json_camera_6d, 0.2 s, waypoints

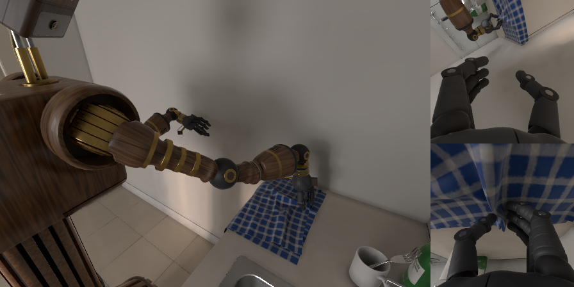R 379 255 875, 23 93 30, 59 -38 71, 18, tips 0 -19 145, 23 16 147, 0 17 147, -23 16 147. L -49 -68 1124, 85 44 -29, 5 48 88, 49, tips 0 34 145, 23 -33 147, 0 -32 147, -23 -33 147. Camera 1569, -2 -89 -45
{"right": {"position": [0.379, 0.255, 0.875], "rotation": [-0.775, -0.018, 0.631, 0.590, -0.379, 0.713], "gripper": 0.018, "thumb": [0.000, -0.019, 0.145], "index": [0.023, 0.016, 0.147], "middle": [0.000, 0.017, 0.147], "ring": [-0.023, 0.016, 0.147]}, "left": {"position": [-0.049, -0.068, 1.124], "rotation": [-0.524, 0.761, -0.383, 0.055, 0.478, 0.877], "gripper": 0.049, "thumb": [0.000, 0.034, 0.145], "index": [0.023, -0.033, 0.147], "middle": [0.000, -0.032, 0.147], "ring": [-0.023, -0.033, 0.147]}}

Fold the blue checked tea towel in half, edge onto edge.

{"right": {"position": [0.379, 0.254, 0.874], "rotation": [-0.770, -0.022, 0.637, 0.597, -0.377, 0.708], "gripper": 0.024, "thumb": [0.000, -0.022, 0.145], "index": [0.023, 0.020, 0.147], "middle": [0.000, 0.020, 0.147], "ring": [-0.023, 0.020, 0.147]}, "left": {"position": [-0.049, -0.068, 1.124], "rotation": [-0.524, 0.761, -0.383, 0.055, 0.478, 0.876], "gripper": 0.049, "thumb": [0.000, 0.034, 0.145], "index": [0.023, -0.033, 0.147], "middle": [0.000, -0.033, 0.147], "ring": [-0.023, -0.033, 0.147]}}
